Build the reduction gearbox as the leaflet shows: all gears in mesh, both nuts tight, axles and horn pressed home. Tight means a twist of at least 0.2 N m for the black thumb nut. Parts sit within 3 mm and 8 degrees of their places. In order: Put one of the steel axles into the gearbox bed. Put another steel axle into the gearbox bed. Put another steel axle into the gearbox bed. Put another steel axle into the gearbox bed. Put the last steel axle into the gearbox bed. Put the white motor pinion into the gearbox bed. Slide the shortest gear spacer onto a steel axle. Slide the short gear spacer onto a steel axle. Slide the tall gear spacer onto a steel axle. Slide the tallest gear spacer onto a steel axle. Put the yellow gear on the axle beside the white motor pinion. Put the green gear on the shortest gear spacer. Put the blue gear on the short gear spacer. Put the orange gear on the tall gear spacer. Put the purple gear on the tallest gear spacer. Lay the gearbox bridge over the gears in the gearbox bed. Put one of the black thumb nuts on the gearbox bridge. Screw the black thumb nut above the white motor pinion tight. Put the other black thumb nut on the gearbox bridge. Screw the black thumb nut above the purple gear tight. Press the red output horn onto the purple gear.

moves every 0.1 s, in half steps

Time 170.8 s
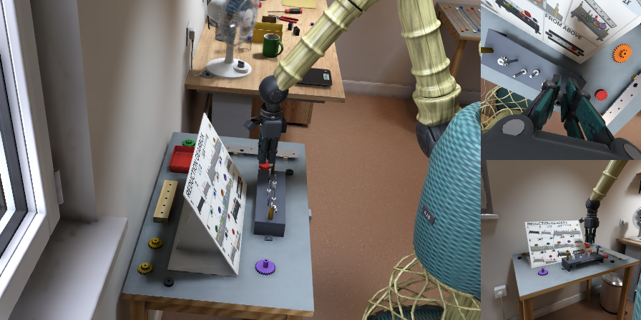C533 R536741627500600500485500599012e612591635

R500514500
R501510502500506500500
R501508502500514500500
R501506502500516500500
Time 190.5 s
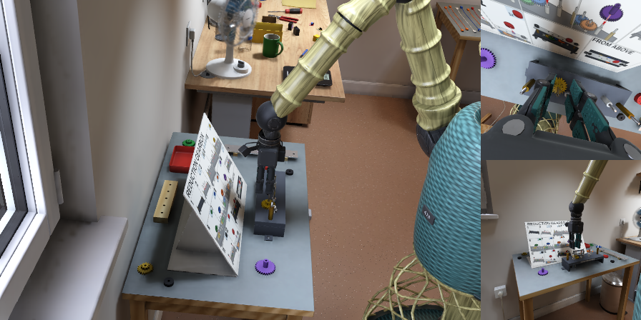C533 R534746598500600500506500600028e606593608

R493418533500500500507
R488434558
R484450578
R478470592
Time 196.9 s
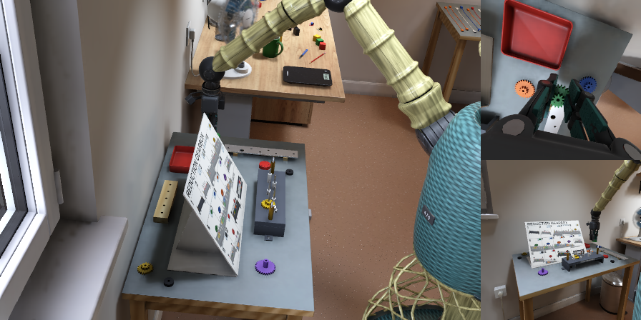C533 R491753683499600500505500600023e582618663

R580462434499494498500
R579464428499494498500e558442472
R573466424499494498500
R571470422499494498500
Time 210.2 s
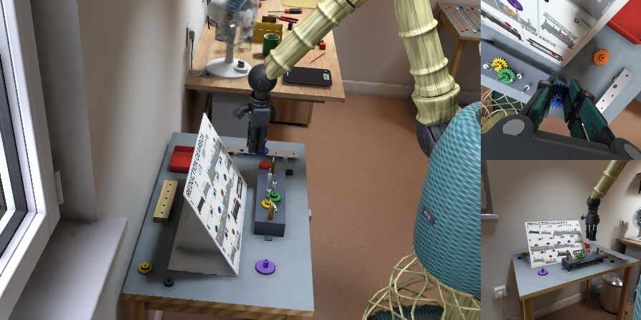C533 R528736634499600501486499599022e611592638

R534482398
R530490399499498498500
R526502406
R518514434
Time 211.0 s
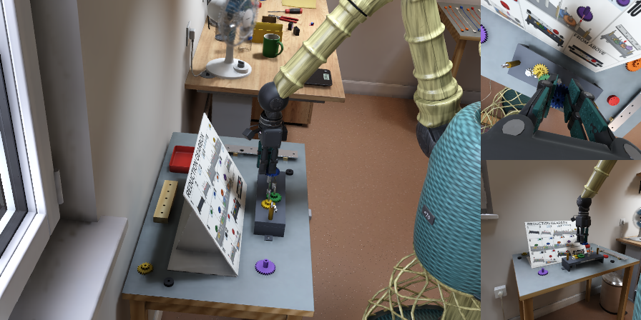C533 R535738611500600500485500599022e613590622

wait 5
R501500502
hold
hold
hold
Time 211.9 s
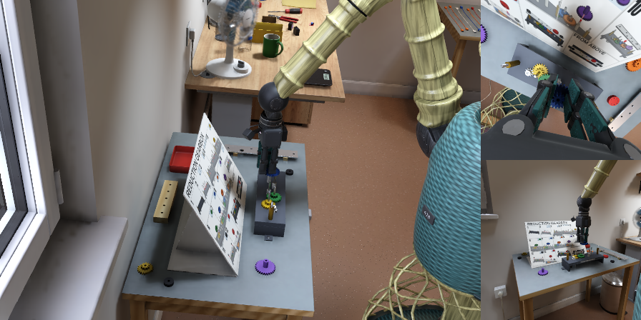C533 R535738611500600500485500599022e613590622

R500510500
R500520500
R500524500
R502522499
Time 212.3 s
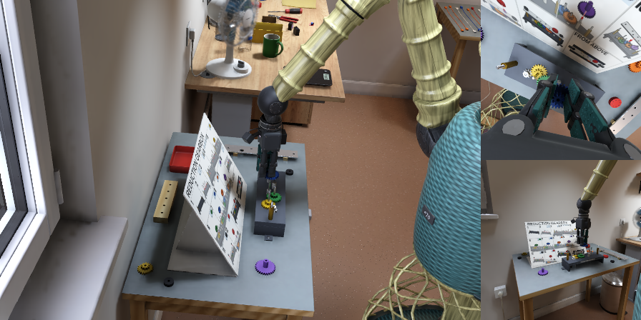C533 R535742611500600500485500599022e610591622

R502516499
R500514500500502500500
R500512500500508500500
R501508502500514500500
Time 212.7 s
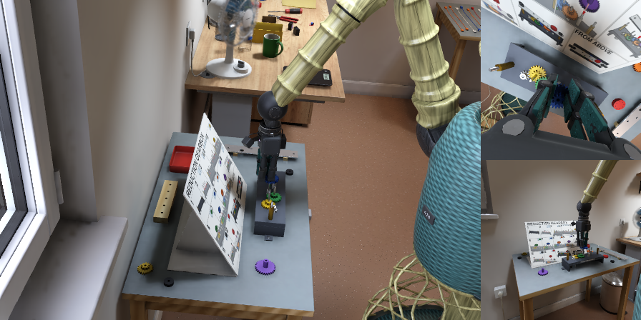C533 R535745611500600500487500599022e607592621

R501504502500518500500
R501504502500518500500
R501504502500518500500
R501506502500518500500
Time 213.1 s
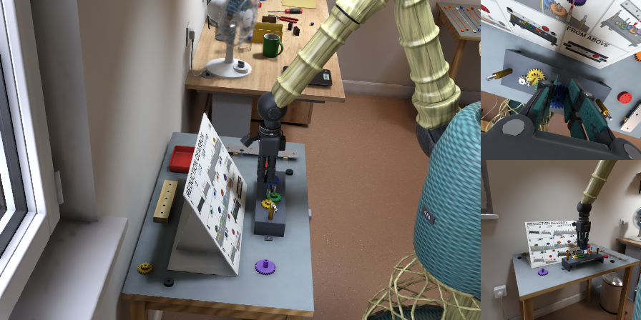C533 R535746612501600500500500600022e607593618

hold
hold
R500498500
R500486500
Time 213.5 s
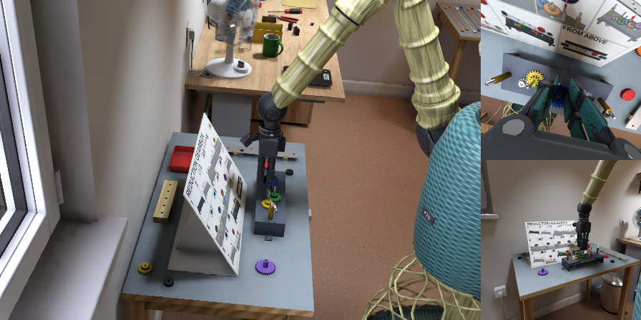C533 R535747612500600500506500600022e607593617

Re509494508
hold
R500500500500502500500
hold
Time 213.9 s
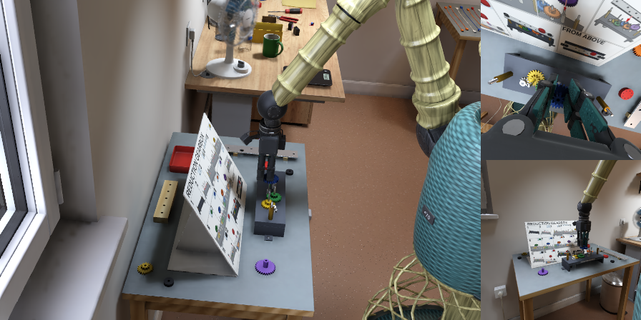C533 R535745612500600500506500600022e608592618

hold
R500502500
R498506499500498500500
R497508497500494500500
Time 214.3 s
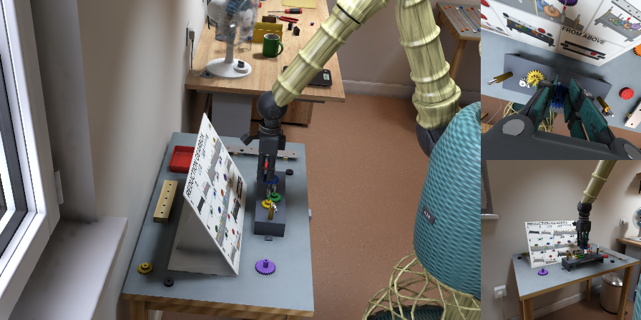C533 R535746612500600500506500600022e607592618

R499506498500492500500
R502504499501504502500
R502502499501516502500
R501502498500502500500
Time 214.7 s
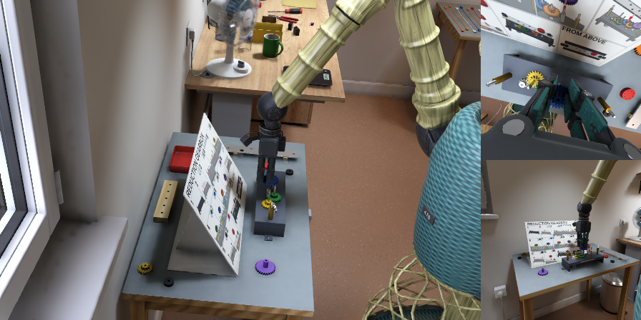C533 R535746612500600500509500600022e607593617

R503500497500486500500
R504500501498498501500
R503500503498514501500
R502500501499502498500
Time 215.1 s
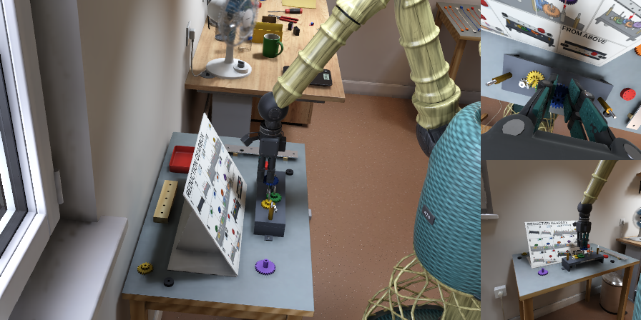C533 R535746612499600500507500600022e607592618

R500500500501488498500
R501500502502498499500
R499500502500512500500
R498498501500502500500
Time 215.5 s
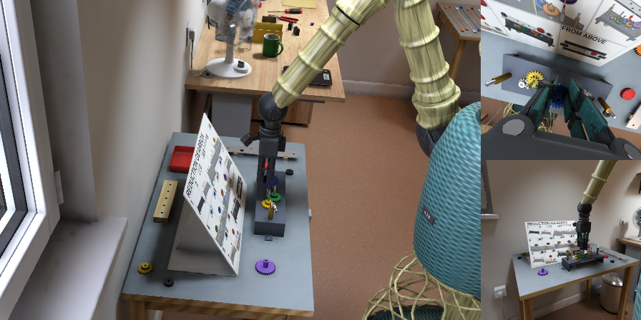C533 R535747612500600500507500600022e607593617

R499498496500488500500
R499500498500500500500
R501500502500516500500
R502500501500508500500
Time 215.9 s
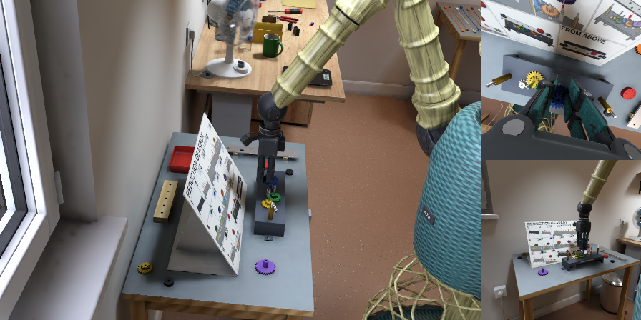C533 R535747612500600500508500600022e607593617

R502500499500492500500
hold
hold
R502514499
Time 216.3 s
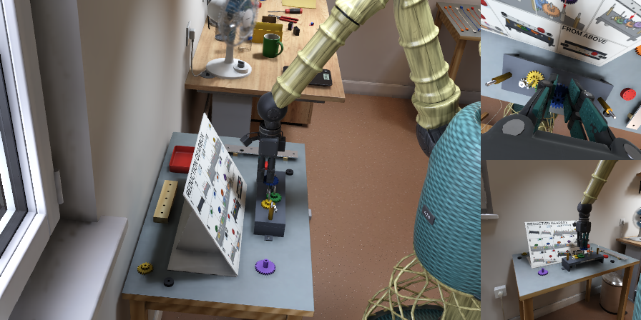C533 R535747612500600500507500600022e607593618

R502528499
R500530500
R502524499
R502516499
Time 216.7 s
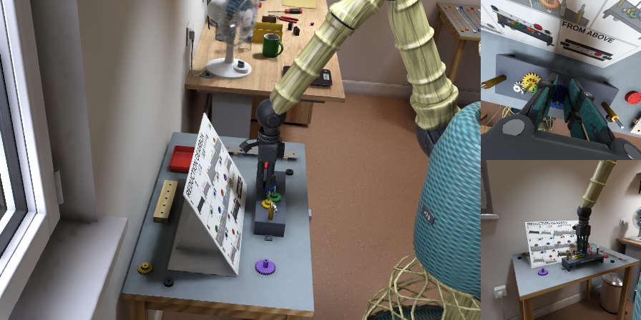C533 R535752612500600500507500600022e602595617

R502514499
R502512499
R502508499
R502504499
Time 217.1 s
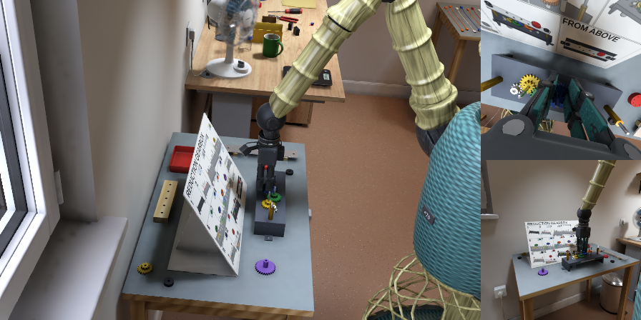C533 R535755612500600500507500600022e600596617

hold
hold
hold
R502500499500500500510
R502500499500500500506
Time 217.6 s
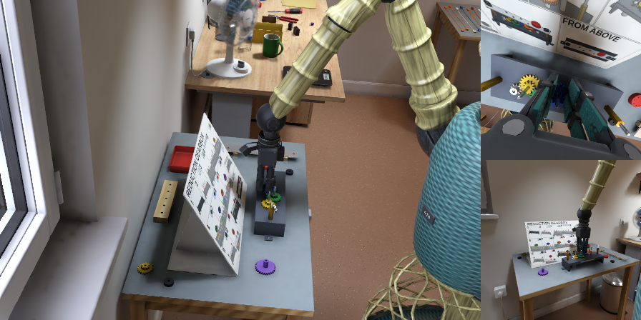C533 R535755612500600500507500600022e600596617

hold
hold
hold
hold
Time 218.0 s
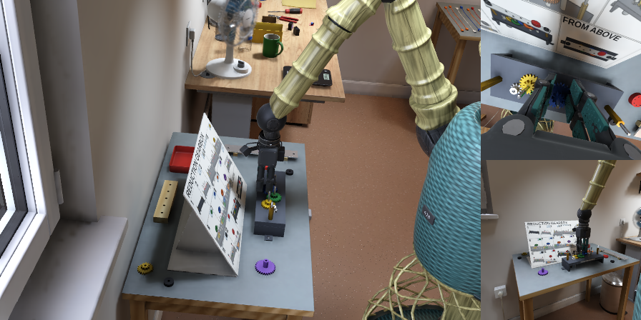C533 R535755612500600500507500600028e600596617

R500486500
R500470500
R501452502
R501444510500498500507
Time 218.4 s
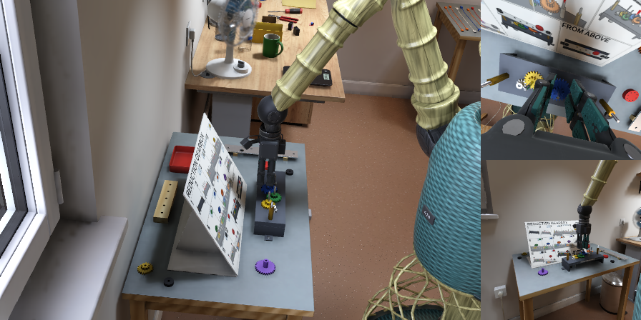C533 R535749612500600500507500600028e605594618

R501450537
R502464568
R498476590500498500500
R489484602502496499500
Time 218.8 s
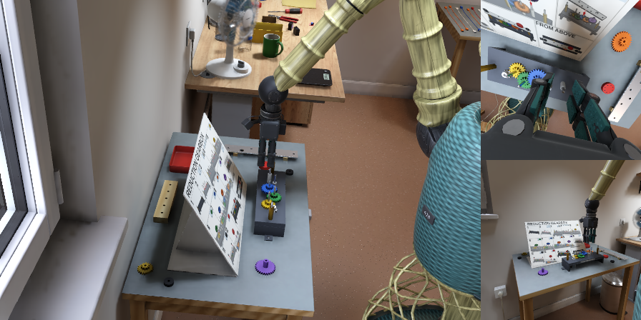C533 R535740628500600499505501600035e612590628

R474494602502496499500
R460502598
R445512589500496500500
R432518579
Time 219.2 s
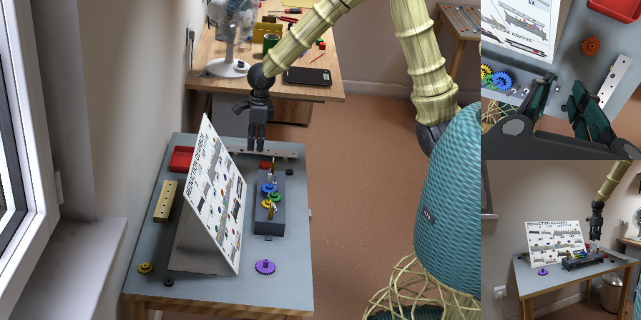C533 R526741649500600499502501600035e608594642

R420528566502496501500
R413538551
R413550539502498501500
R419560529
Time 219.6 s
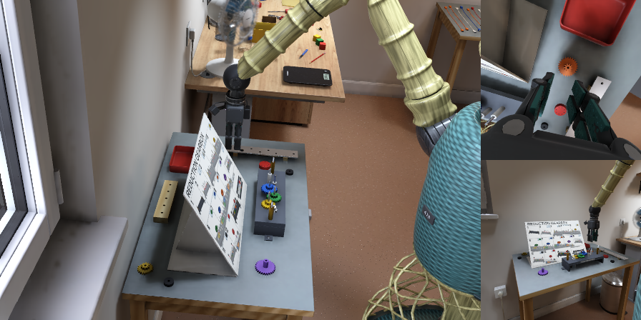C533 R508750660501600500500500600035e593605650

R434570518501498502500
R453570510
R476554503
R491536498
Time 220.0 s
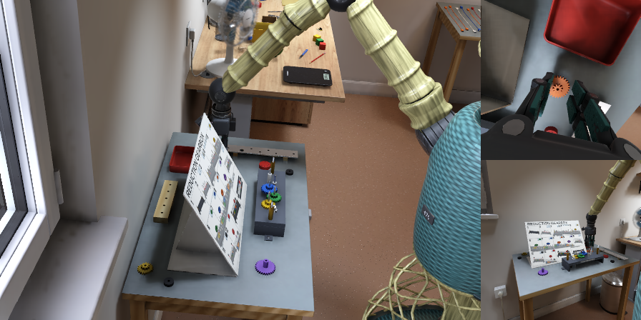C533 R499763663501600500500500600035e580616653

R499516496
hold
hold
hold
R501516498500496500500
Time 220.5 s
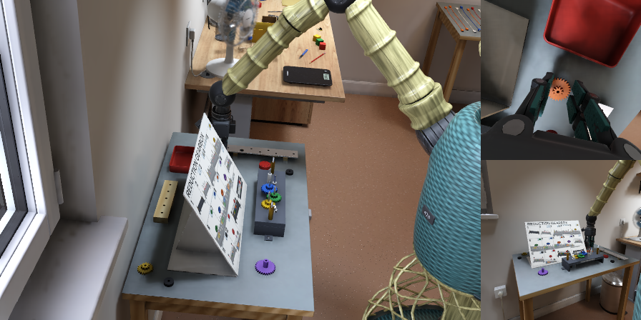C533 R499765663500600500499500600036e578617652

R501532498500494500500
R499536498
R499528498
hold
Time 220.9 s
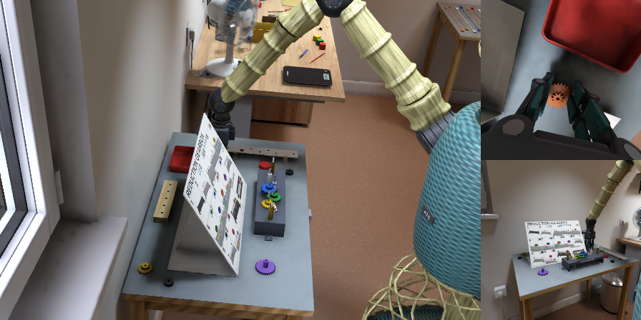C533 R499771662500600500497500600035e575621653

R502502499
R502500499500500500482
hold
hold
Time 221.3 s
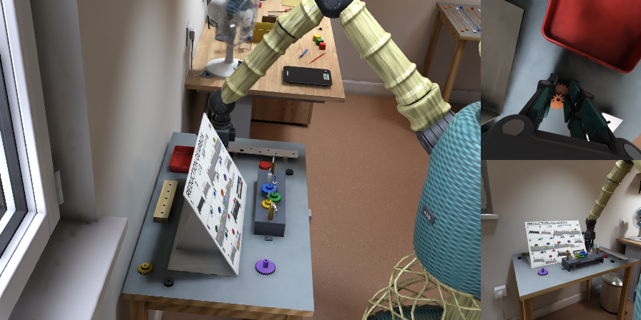C533 R499772662500600500497500600022e574621653

hold
R500498500
R500498500500500500494
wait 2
R501484498
R503466497
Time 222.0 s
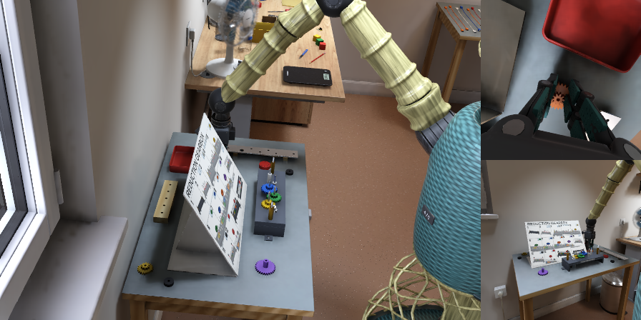C533 R499770662500600500497500600022e575621653

R515440493
R528422489500498500500
R546414480500496500500e569438492
R562418469501496498500e576436488
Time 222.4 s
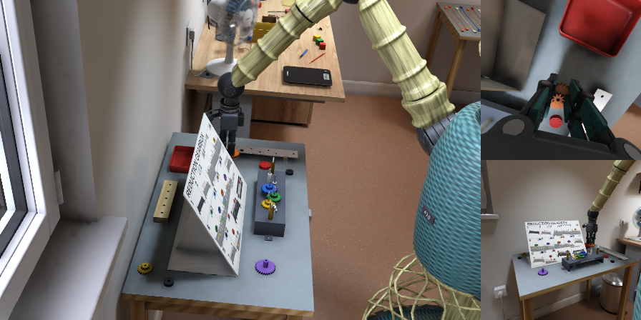C533 R507753659499600500495500600022e587610652

R570428460501496498500e577438477
R573436451499496498500
R574444442499494498500
R572452434499494498500
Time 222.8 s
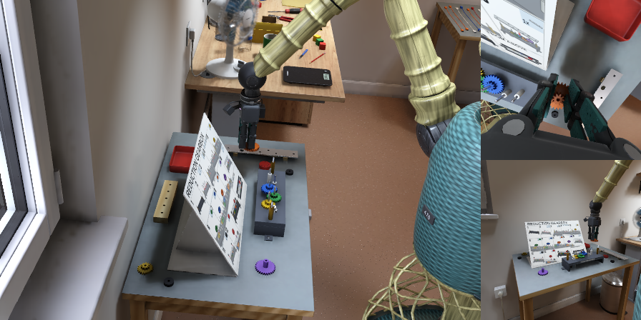C533 R522740648499600500491500600022e604597646

R567462425499494498500
R565470418499494498500
R558480409499494498500
R550492408499494498500
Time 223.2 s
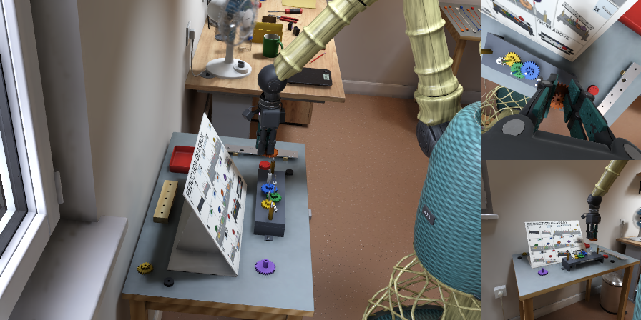C533 R534734632499600500488499599022e617589635

R535508421
R521520444499496498500
R510520470
R505516488
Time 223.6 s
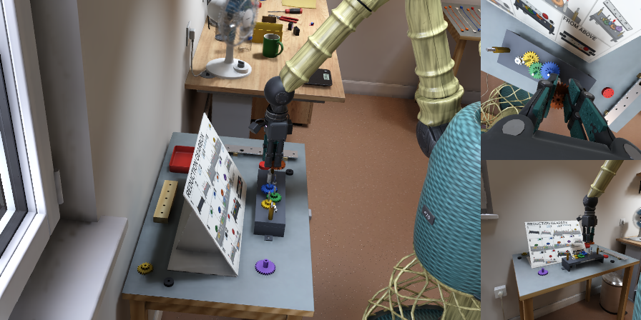C533 R540737619500600501485499599022e617588627

R501506496498500501500
hold
hold
hold
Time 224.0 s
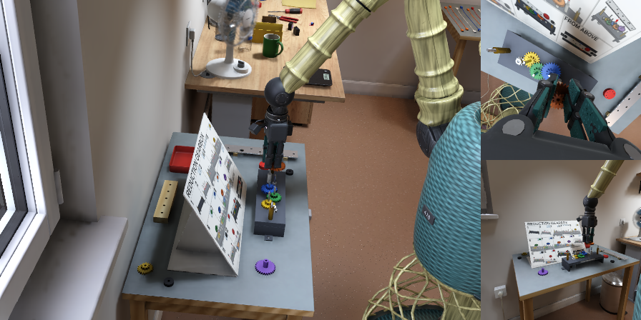C533 R540738619500600500485500599022e616588628

R502510499
R502520499
R500524500500502500500
R500522500
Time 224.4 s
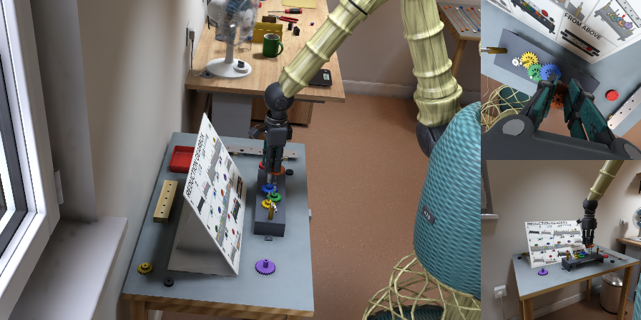C533 R540742619500600500485500599022e613590627

R502518499
R502514499
R500512500500508500500
R501508502500514500500
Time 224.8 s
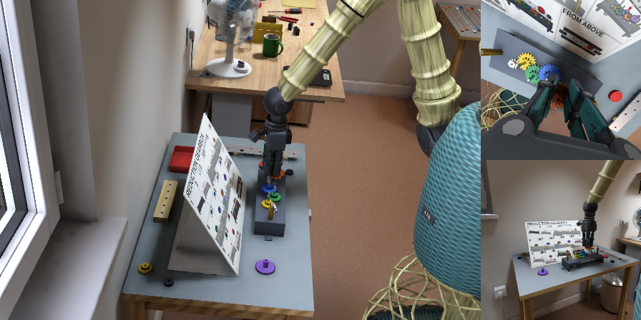C533 R540745619500600500490500599022e610591626

R501506502500516500500
R501504502500518500500
R501504502500520500500
R501506502500518500500
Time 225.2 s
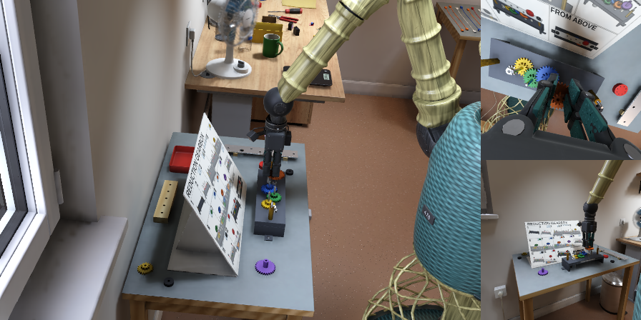C533 R540746619500600500504500600022e610591623

R501504502500510500500
hold
hold
hold
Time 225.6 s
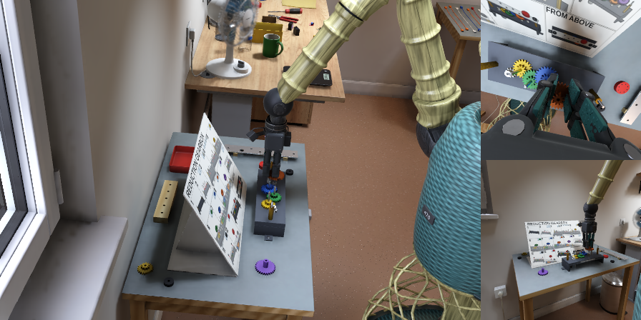C533 R540747620500600500506500600022e609591623

R502514499
R502528499
R502528499
R502518499
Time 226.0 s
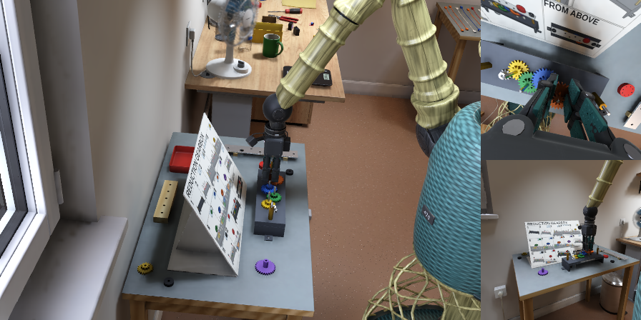C533 R540752620500600500506500600022e606593622

R502510499
R502508499
R502506499
hold
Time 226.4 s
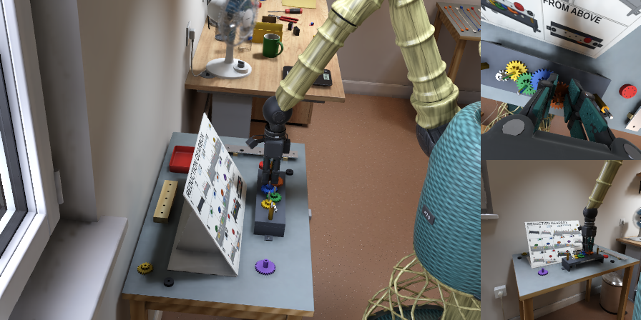C533 R540753620500600500506500600022e604594622

hold
R502500499500500500510
R502500499500500500506
hold
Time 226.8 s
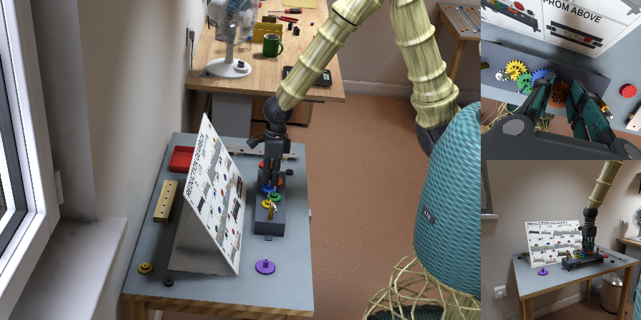C533 R540753620500600500506500600029e604594622

hold
hold
hold
R500490500
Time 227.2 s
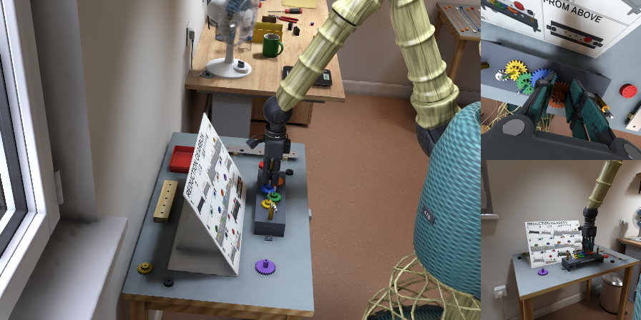C533 R540753620500600500506500600028e604594622

R500478500
R499464498
R500456492
R497458470
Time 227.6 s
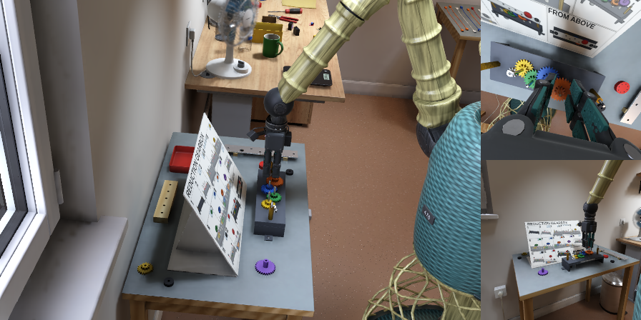C533 R540746619500600500506500600028e610591622

R493466443
R492474417502498499500
R491480400
R491486392500496500500
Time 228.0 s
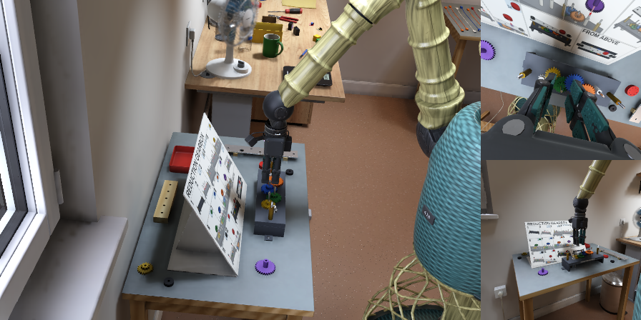C533 R538739599500600501505499600028e614590610

R489490393
R489498395498498499500
R489502393498498499500
R489510393498496501500
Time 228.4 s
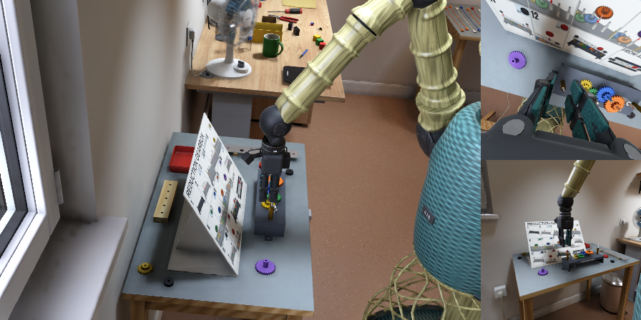C533 R535739575500600501503499600028e613592596

R489516393498496501500
R490526397
R491538400498498501500
R492552411498496501500
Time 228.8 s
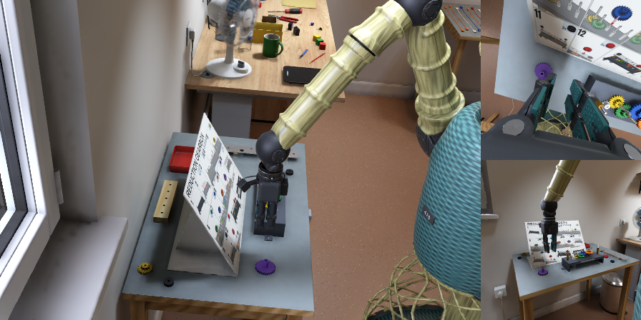C533 R533746553500600501500499600028e609598582

R493562427
R494564452
R496558474e457532490
R498540488e461520510
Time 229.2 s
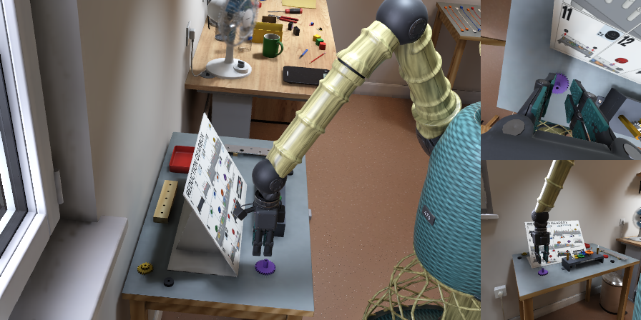C533 R532758543500600501499499600028e600607573

R499524498e473510514
R500512500
hold
hold
hold
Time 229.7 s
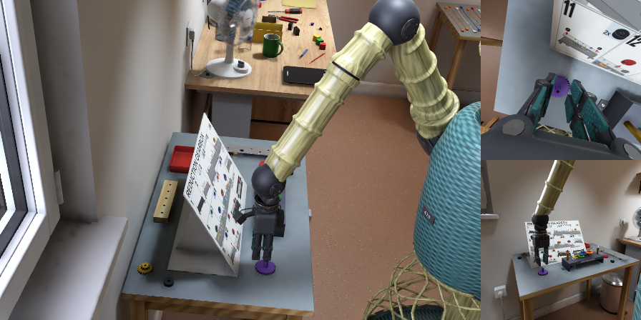C533 R531761543500600500499500600028e597608575

R501516498500496500500
R501534496500494500500
R501540496
R500532500
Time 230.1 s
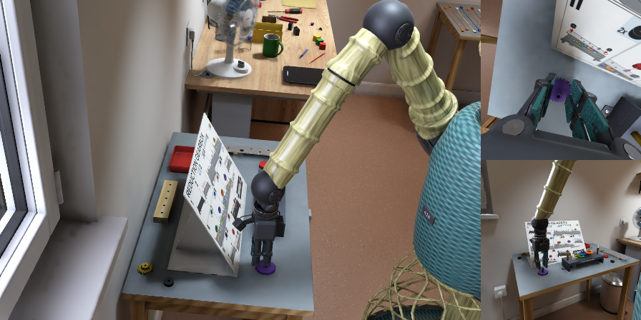C533 R531767542500600500497500600028e593611573

R501524502
R502520499
R502512499
hold
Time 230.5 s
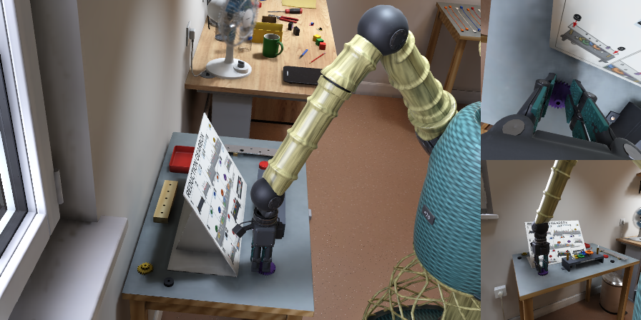C533 R531772543500600500497500600028e591614572

hold
R500500500500500500481
hold
hold
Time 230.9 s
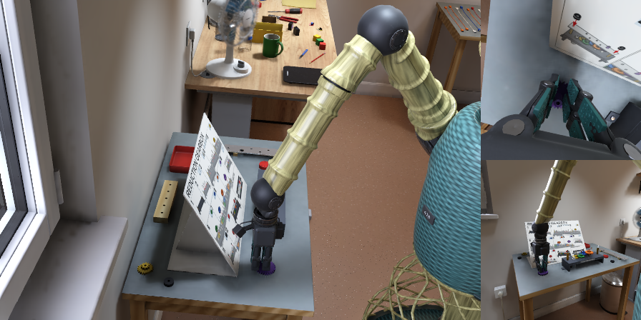C533 R531772543500600500497500600013e591614572

R500498500
hold
R500500500500500500495
R500500500
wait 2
R500486500
